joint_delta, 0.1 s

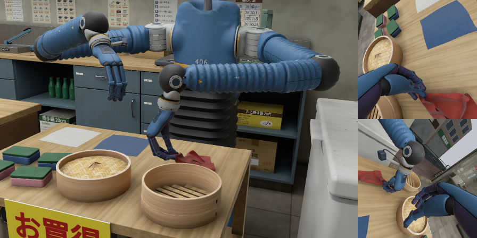R joints 90 44 -71 105 80 -64 12, 768 -102 969, 6 7 -100, 65 76 9, 40, tips 14 14 144, 23 69 142, 6 69 142, -10 69 137. L joints 92 32 -88 93 85 -80 2, 747 87 801, -23 40 -89, -45 77 46, 0, tips 15 -37 143, 23 -49 142, 6 -49 142, -11 -44 138. Torso joints 257. Camera 1719 409 1229, -91 -29 -30, -31 95 3

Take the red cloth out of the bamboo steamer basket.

Rt500500500i500500500m500500500r500500500 L490476502458493512477500t501491499i499505498m500503498r500500500
